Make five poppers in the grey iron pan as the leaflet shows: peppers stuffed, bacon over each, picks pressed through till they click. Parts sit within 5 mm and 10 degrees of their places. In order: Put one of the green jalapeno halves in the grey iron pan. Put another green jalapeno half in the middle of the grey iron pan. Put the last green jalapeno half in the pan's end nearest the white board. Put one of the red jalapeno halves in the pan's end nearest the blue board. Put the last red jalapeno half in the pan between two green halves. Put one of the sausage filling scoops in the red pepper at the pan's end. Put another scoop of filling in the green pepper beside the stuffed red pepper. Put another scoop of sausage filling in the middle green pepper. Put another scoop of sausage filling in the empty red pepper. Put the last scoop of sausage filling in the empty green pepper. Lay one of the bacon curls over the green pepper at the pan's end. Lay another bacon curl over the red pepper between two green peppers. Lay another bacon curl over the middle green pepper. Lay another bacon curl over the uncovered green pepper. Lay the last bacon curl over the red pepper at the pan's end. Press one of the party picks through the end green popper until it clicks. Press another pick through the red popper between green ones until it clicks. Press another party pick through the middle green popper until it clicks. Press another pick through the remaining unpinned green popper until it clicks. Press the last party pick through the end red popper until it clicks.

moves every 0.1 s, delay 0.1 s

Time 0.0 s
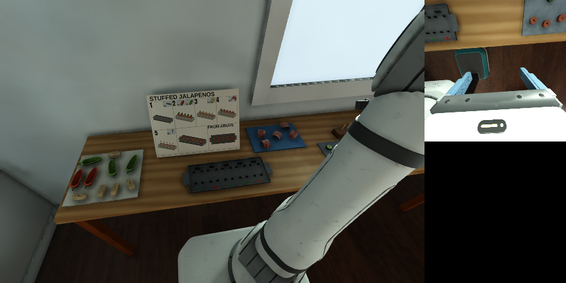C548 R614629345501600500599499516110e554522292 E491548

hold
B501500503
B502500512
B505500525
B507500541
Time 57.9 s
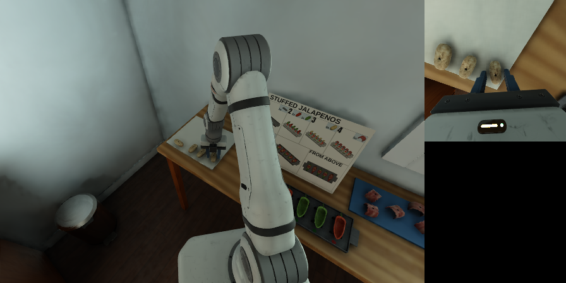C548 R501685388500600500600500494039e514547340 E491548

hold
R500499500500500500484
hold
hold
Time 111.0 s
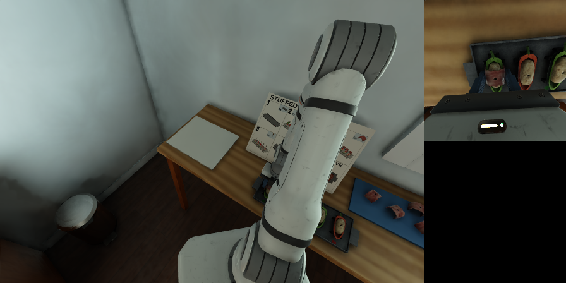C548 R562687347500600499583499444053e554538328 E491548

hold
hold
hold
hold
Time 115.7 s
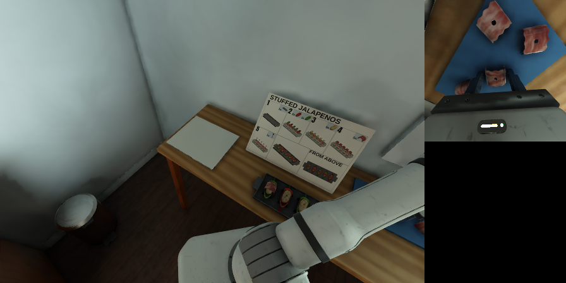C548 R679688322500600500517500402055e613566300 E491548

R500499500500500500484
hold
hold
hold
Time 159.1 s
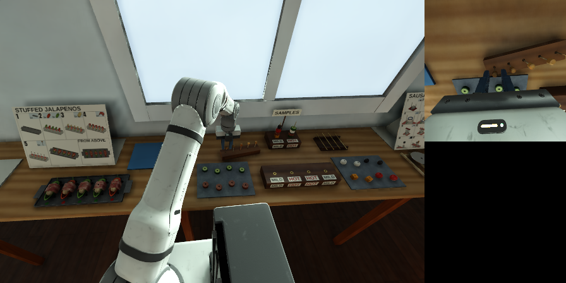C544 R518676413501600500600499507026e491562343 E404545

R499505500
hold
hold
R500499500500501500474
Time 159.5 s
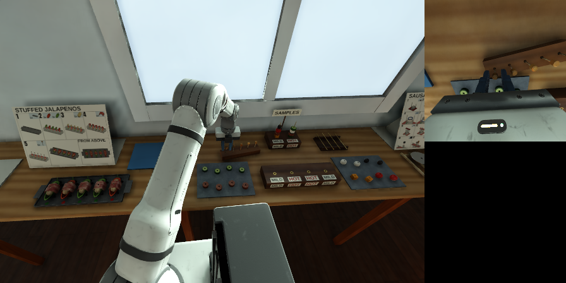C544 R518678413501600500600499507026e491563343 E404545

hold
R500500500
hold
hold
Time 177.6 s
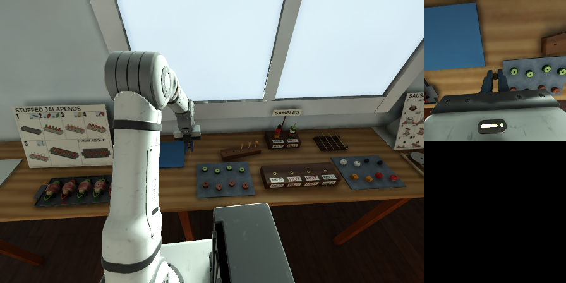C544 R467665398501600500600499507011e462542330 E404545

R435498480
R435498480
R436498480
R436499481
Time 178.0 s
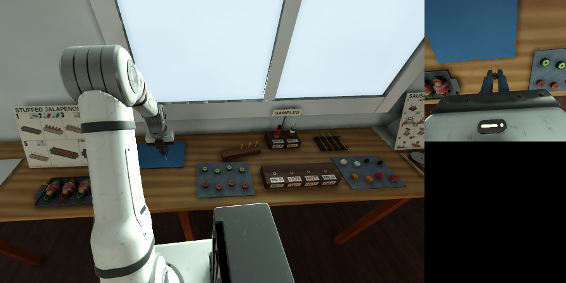C544 R439664390501600500600499507011e449539325 E404545

R435501481
R435501482
R435500482
R435500483
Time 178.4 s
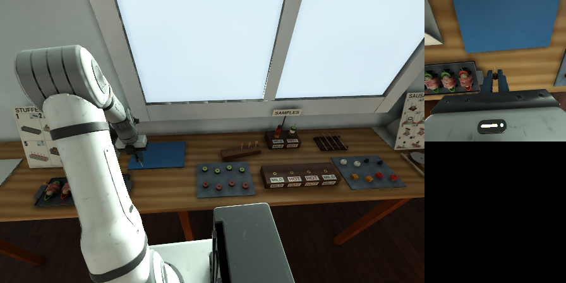C544 R409664381501600500600499507011e436540321 E404545

R435500483
R434501483
R433502483
R432502483
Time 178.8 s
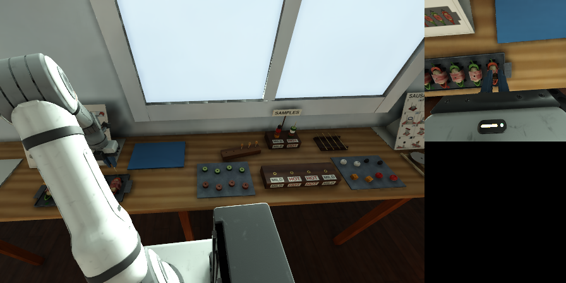C544 R382665374501600500600499507011e422543318 E404545

R432502482
R433500482
R435499482
R444500484
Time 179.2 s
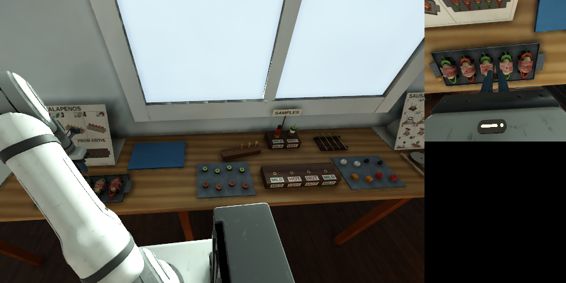C544 R354665366501600500600499507011e408551315 E404545

R455501487
R471504492
R483507496
R493507499
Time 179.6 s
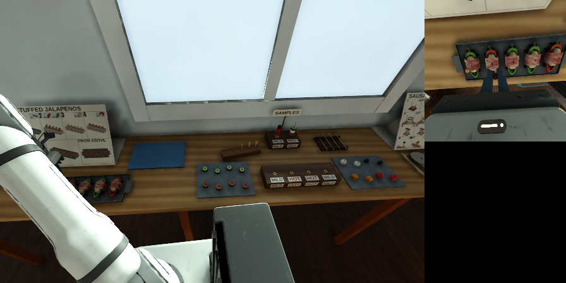C544 R340666362501600500600499507011e401556314 E404545

R498505500
hold
hold
hold
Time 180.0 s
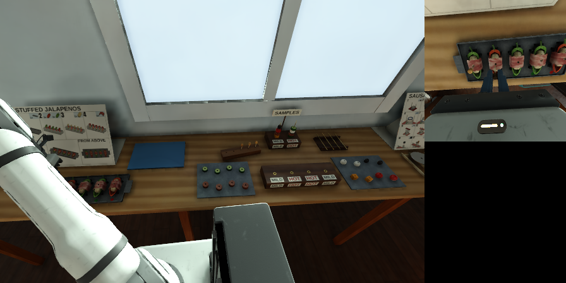C544 R339668362501600500600499507011e400557314 E404545

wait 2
R500501500
R500504501
R501506501
R501506501
R501505500
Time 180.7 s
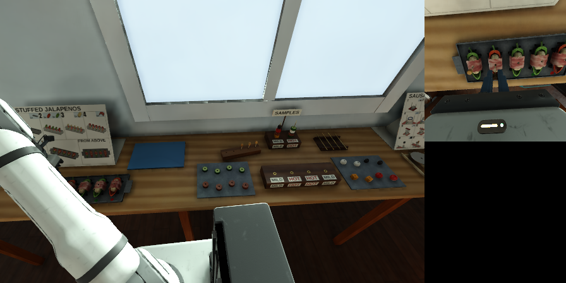C544 R339670362501600500600499507011e399558315 E404545

R500505500
R500506501
R500506501
R500506500
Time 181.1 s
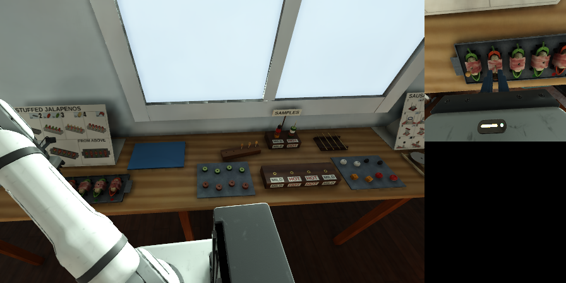C544 R339672363501600500600499507011e399559316 E404545

R500506500
R500506500
R500505500
R500505500
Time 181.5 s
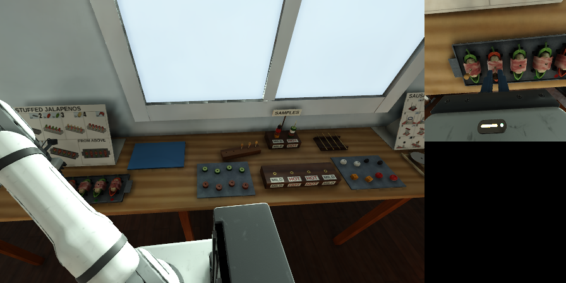C544 R339675363501600500600499507011e398561316 E404545

R500505500
R500506500
R500506500
R500506500
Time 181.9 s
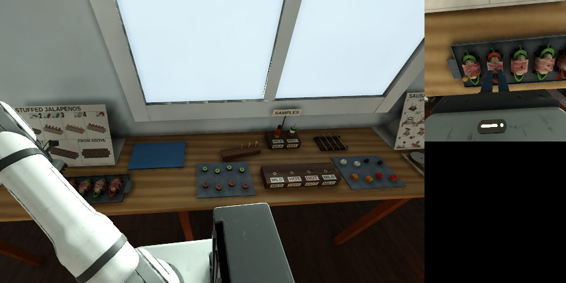C544 R339677363501600500600499507011e397562317 E404545

R500506500
R500500500
hold
hold
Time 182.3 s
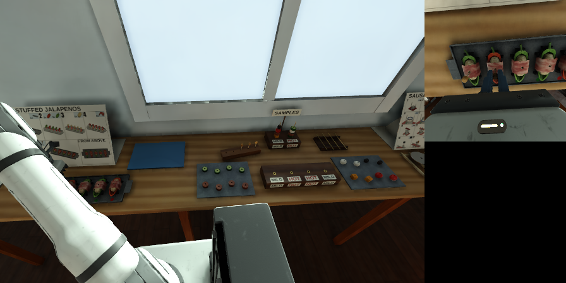C544 R339677363501600500600499507011e397562317 E404545

hold
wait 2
R500500500500500500515
hold
hold
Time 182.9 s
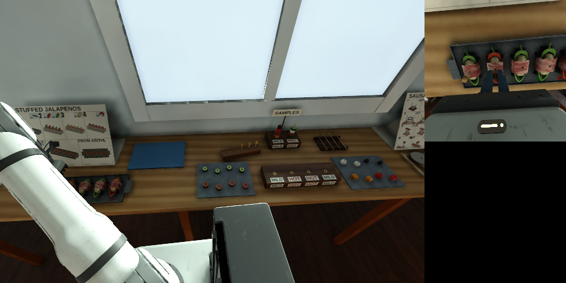C544 R339677363501600500600499507013e397562317 E404545

hold
hold
hold
R501494500
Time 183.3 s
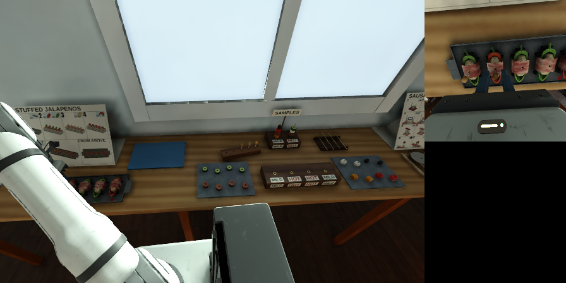C544 R339677363501600500600499507026e397562317 E404545

R503486501
R510476502
R520471505
R539479510
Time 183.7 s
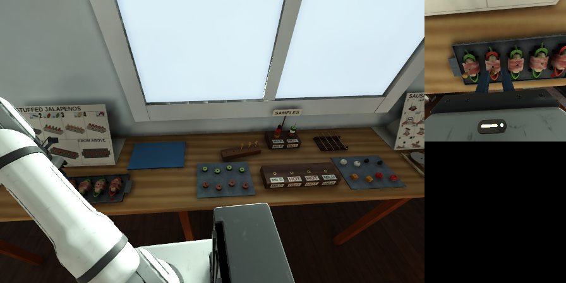C544 R345668364500600500600500507026e402556315 E404545

R555491514
R563499517
R563499517
R562499518500500499500
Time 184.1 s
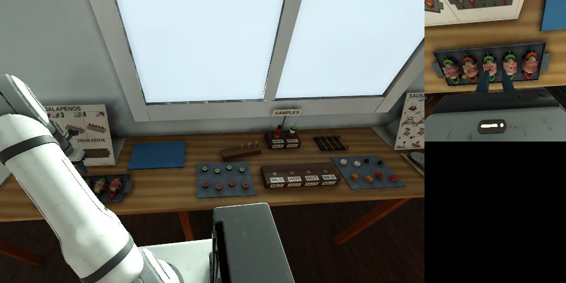C544 R371667371500600500600500507026e415547318 E404545

R563498519
R564499519
R564499519
R564500518
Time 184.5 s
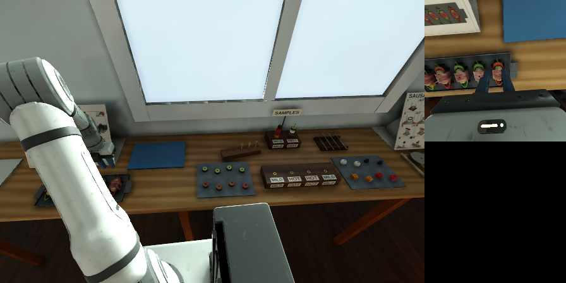C544 R397666379500600500600500507026e429542321 E404545

R564500517
R564500517
R563499519
R562499519
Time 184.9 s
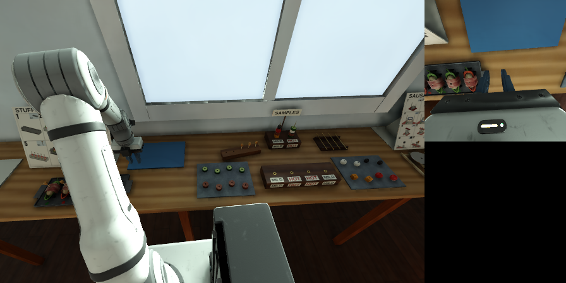C544 R424666386500600500600500507026e442540324 E404545

R562499518
R562498518
R563498519
R562499520
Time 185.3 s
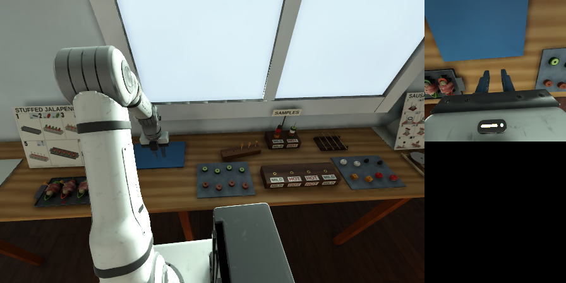C544 R450666394500600500600500507026e455541328 E404545

R561499519
R561498518
R562498517
R564499515
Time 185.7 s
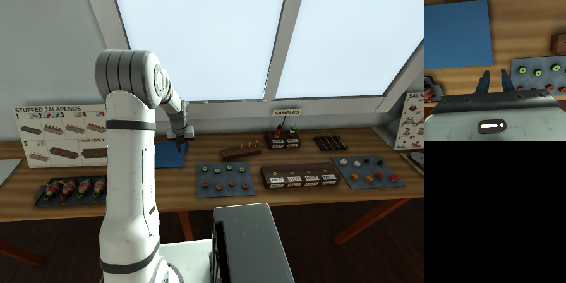C544 R473665401500600500600500507026e467544332 E404545

R564499515
R563499516
R562499518
R562499518
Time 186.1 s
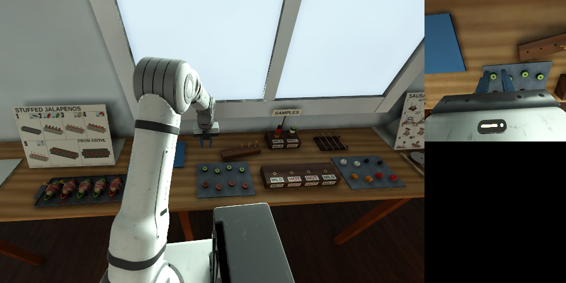C544 R499665407500600500600500507026e480550336 E404545

R562498517
R562498516
R561500516
R553502514
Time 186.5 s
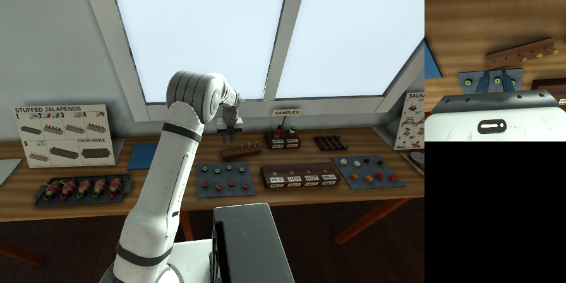C544 R525664414500600500600500507026e494559340 E404545

R541503512
R525507508
R512511504
R504510502
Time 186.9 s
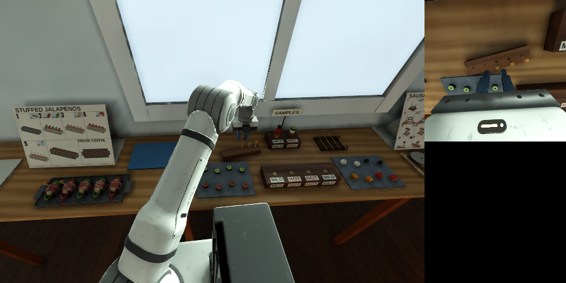C544 R538668418501600500600499507026e500567343 E404545

R500506501
hold
R499501500
hold
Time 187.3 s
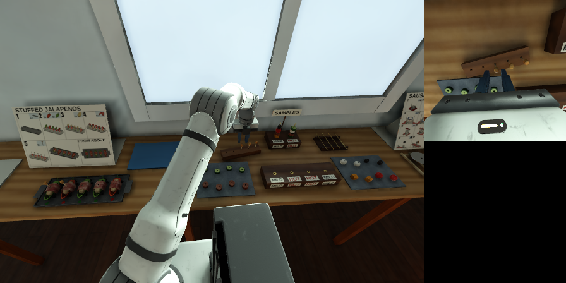C544 R538669418501600500600499507026e500568343 E404545

hold
R500504500
R501509500
R501514500
R500516500
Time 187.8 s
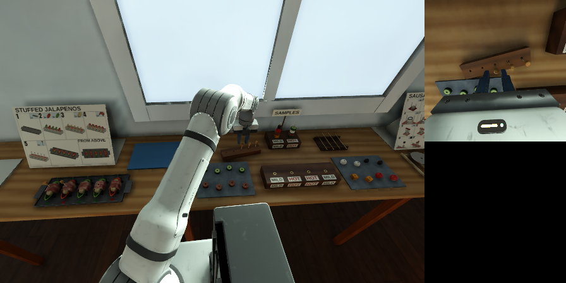C544 R538672418501600500600499507026e501570344 E404545

R500514500
R500510500
R500506499
R500504499
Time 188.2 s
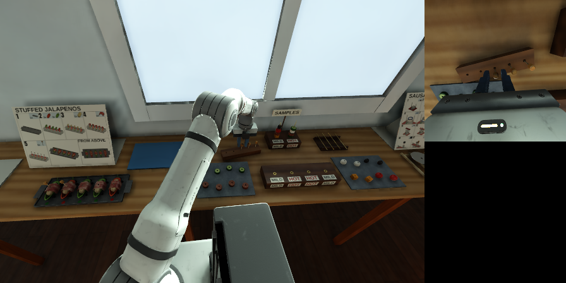C544 R538677418501600500600499507026e502572345 E404545

R500502500
hold
hold
R500500500500500500474
hold
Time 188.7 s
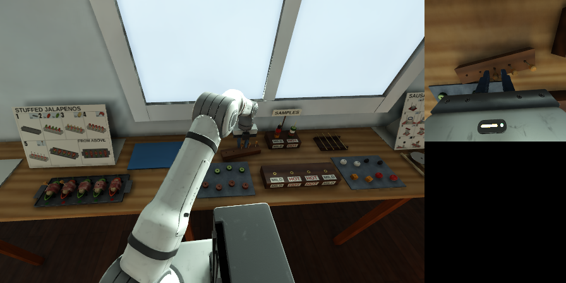C544 R538677418501600500600499507026e502573345 E404545

hold
hold
hold
hold
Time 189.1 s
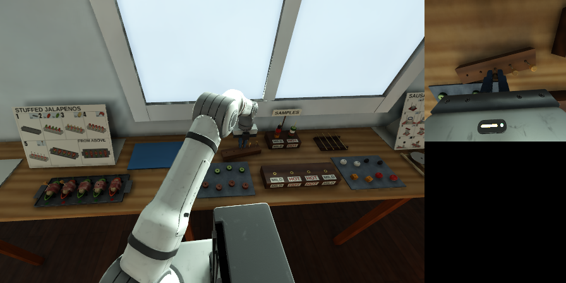C544 R538678418501600500600499507011e502573345 E404545

hold
hold
R499494500
R499487500
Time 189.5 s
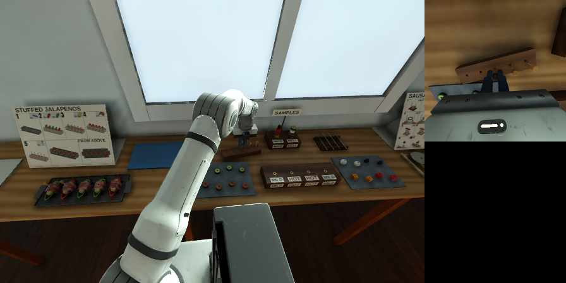C544 R538677418501600500600499507011e502572345 E404545

R499482500
R500481501
R500481501
R499484500
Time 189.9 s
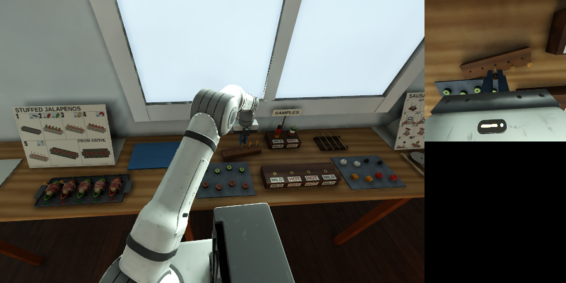C544 R538669418501600500600499507011e501569343 E404545

R499488499
R500492499
hold
hold
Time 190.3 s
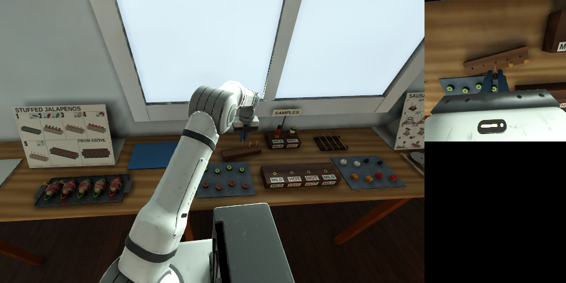C544 R538666418501600500600499507011e500567342 E404545

hold
R496497499
R489494497
R474495493
R459498489
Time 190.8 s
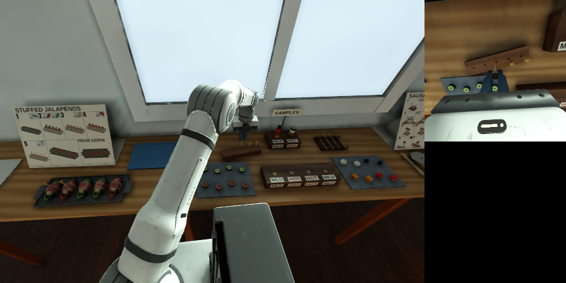C544 R533664417501600500600499507011e497563341 E404545

R446499485
R438499482
R436499481
R436500481
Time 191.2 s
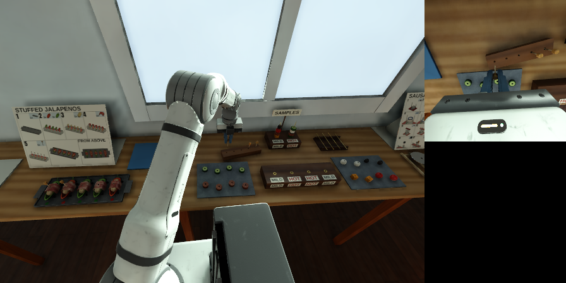C544 R509664410501600501600498507011e485552337 E404545

R437500482
R437499482
R436499482
R435500480
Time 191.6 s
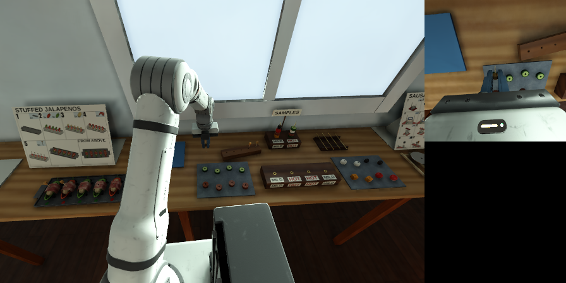C544 R482664402501600501600498507011e472544332 E404545

R435502479
R436503479
R437502479
R437501480
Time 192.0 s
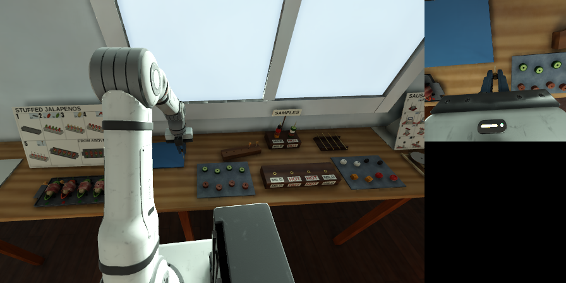C544 R458665394502600501600498507011e458540327 E404545

R437500480
R438500481
R439500482
R438500482
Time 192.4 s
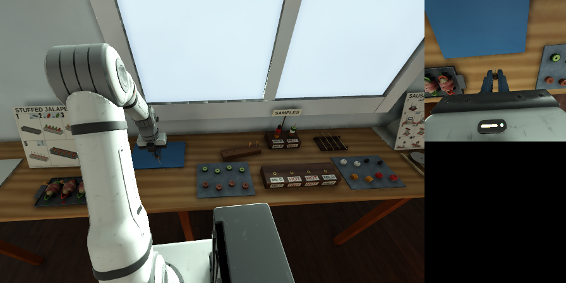C544 R432665386502600501600498507011e446539323 E404545

R437501481
R436501480
R435501480
R434500480
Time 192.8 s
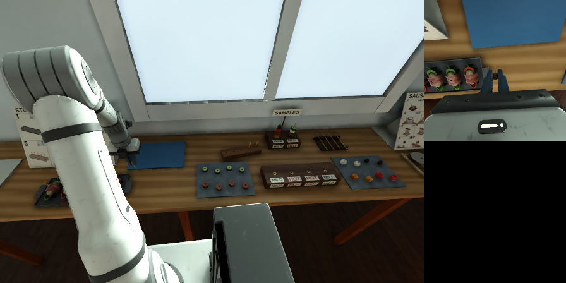C544 R403666377502600500600498507011e433540320 E404545

R435500480
R435499480
R436500482
R439501483
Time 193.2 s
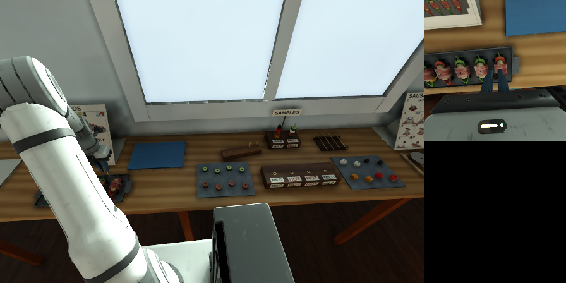C544 R379665369501600500600498507011e419544316 E404545

R449501486
R460501489
R474503494
R485507497
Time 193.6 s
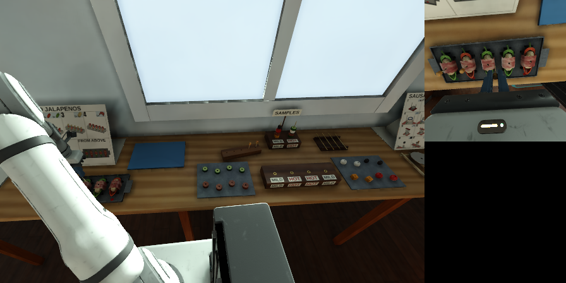C544 R358666364501600500600499507011e410548314 E404545

R494507499
R498505500
hold
hold
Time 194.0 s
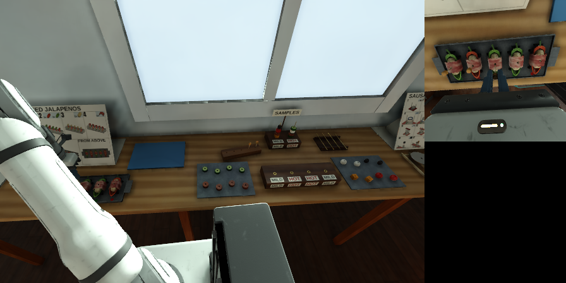C544 R356669363501600500600499507011e409550315 E404545

hold
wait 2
R500501500
R500503500
R500505500
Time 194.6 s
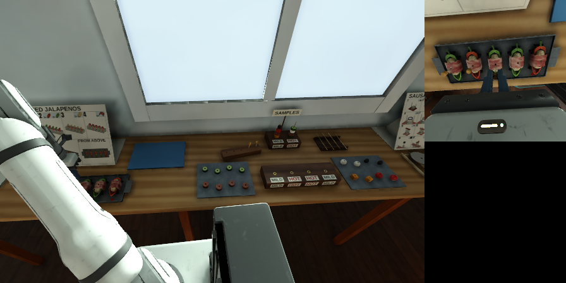C544 R356669363501600500600499507011e408550315 E404545

R500505500
R500505500
R501506500
R501506500
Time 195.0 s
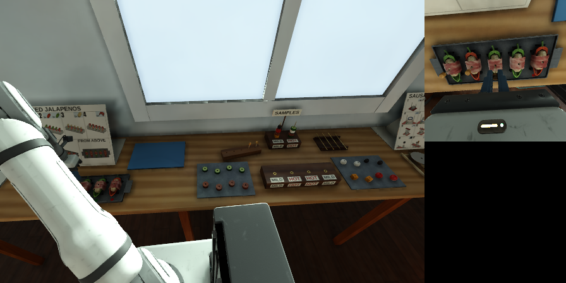C544 R357672363501600500600499507011e408551316 E404545

R500506500
R500506500
R500506500
R500506500
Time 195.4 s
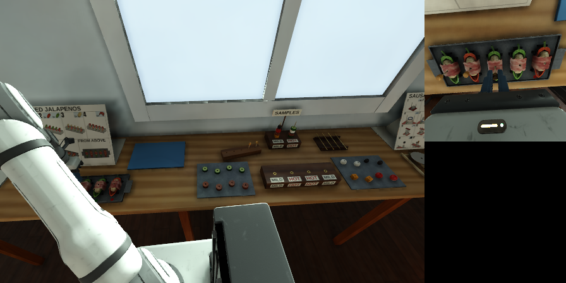C544 R357674363501600500600499507011e407553317 E404545

R500505500
R500505500
R500506500
R500506500
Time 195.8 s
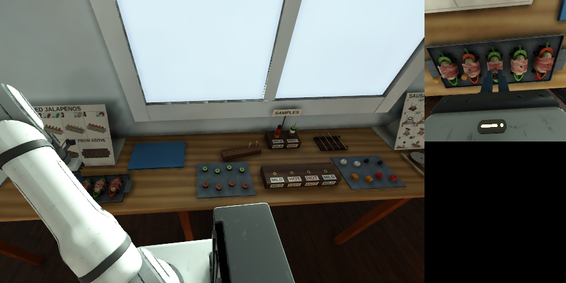C544 R356677364501600500600499507011e406554317 E404545

R500506500
R500505500
R500507500
R500500500
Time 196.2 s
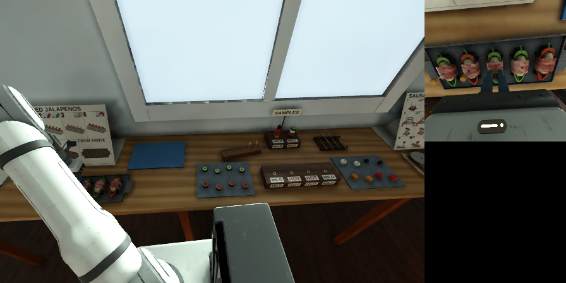C544 R356677364501600500600499507011e405555318 E404545

hold
hold
hold
hold
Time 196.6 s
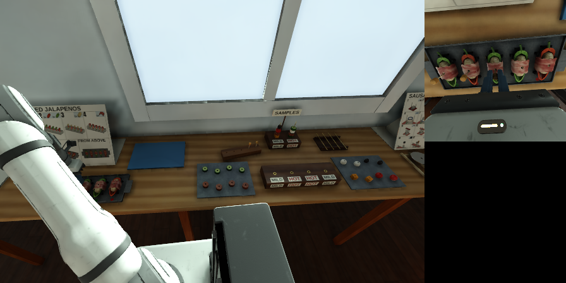C544 R356677363501600500600499507011e406554318 E404545

hold
R500500500500500500515
hold
hold
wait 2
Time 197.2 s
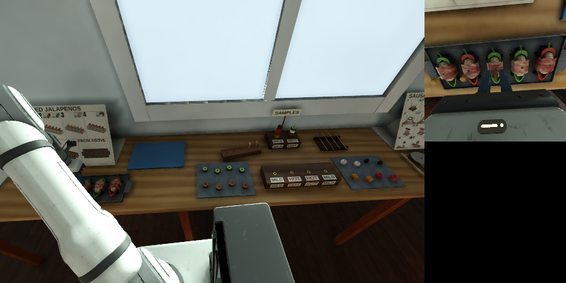C544 R356677363501600500600499507026e406554318 E404545

hold
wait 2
R500492500
R502484500
R510475502
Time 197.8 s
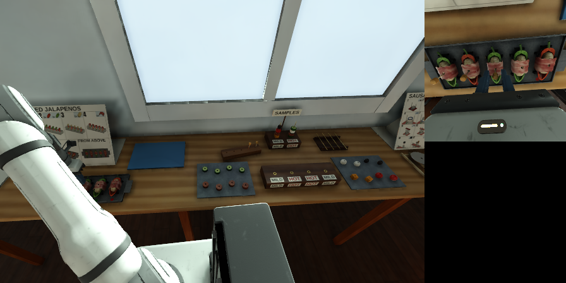C544 R356675363501600500600499507026e407553317 E404545

R522472506
R541479512
R557491518
R565498520
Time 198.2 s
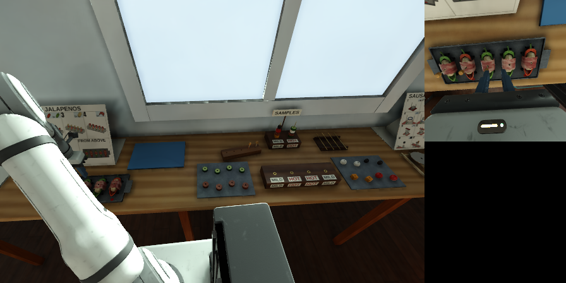C544 R369666367501600500600499507026e418545316 E404545

R565499520
R565499519
R566500520
R566501520
